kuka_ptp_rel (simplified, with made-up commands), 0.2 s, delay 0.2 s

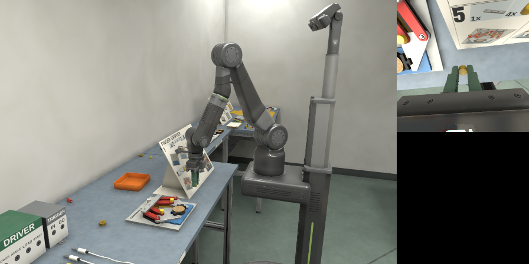R joints -41 41 114 0 26 43, 368 184 84, 0 0 -100, -3 -100 0, 16. Torso joints 534. Base. Camera -53 1395 644, 31 -92 -24, -95 -32 0

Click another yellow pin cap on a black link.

PTP_REL {A1 -3.31, A2 2.71, A3 -7.45, A4 -0.05, A5 4.73, A6 3.37}
GRIP(0.0)
